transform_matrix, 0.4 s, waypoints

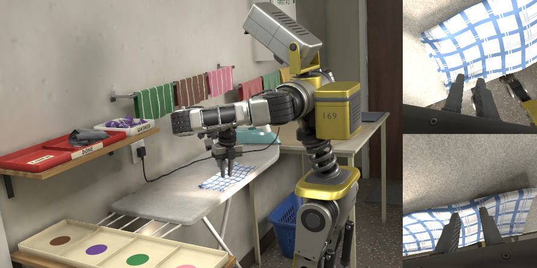R 464 -99 925, -21 0 -98, 1 -100 0, 30. L 365 37 932, 14 -1 -99, -60 -80 -7, 19. Base. Camera -519 1483 1513, 55 -80 -24, -84 -54 -10
right matrix: 0.978 0.006 -0.208 0.464 0.006 -1.000 -0.001 -0.099 -0.208 0.000 -0.978 0.925; gripper: 0.030
left matrix: 0.790 -0.597 0.137 0.365 -0.601 -0.799 -0.013 0.037 0.117 -0.072 -0.991 0.932; gripper: 0.019
base: 0.000 0.000 0.000

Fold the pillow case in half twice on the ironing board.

right matrix: 0.978 0.006 -0.207 0.464 0.005 -1.000 -0.001 -0.086 -0.207 0.000 -0.978 0.921
left matrix: 0.930 -0.317 0.185 0.367 -0.323 -0.947 -0.002 0.006 0.176 -0.058 -0.983 0.930; gripper: 0.023
